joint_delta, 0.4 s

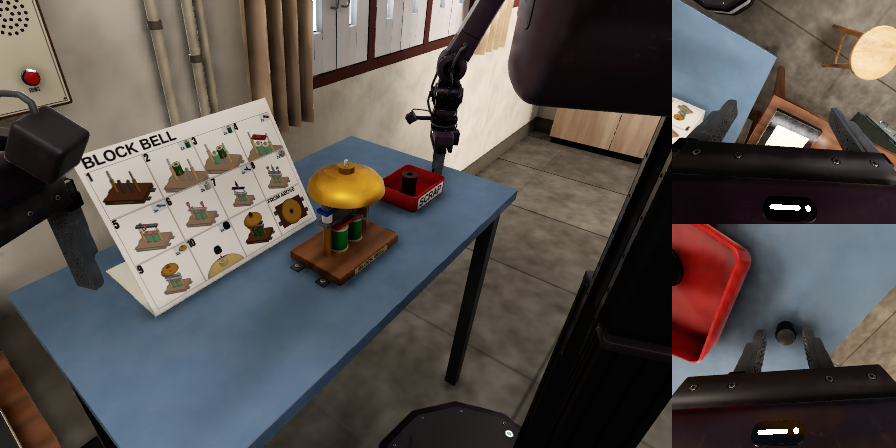R joints 67 83 -134 84 -23 3 -98, 230 -552 843, 0 0 -100, 21 -98 0, 43. L joints -32 125 12 100 -60 24 120, 450 440 1158, 0 0 -100, 0 100 0, 110. Torso joints 919. Base. Camera 180 572 1382, 25 -79 -56, -96 -29 0

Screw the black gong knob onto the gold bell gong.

R446490545486510502502510 L502500499501499500500500 B500500500
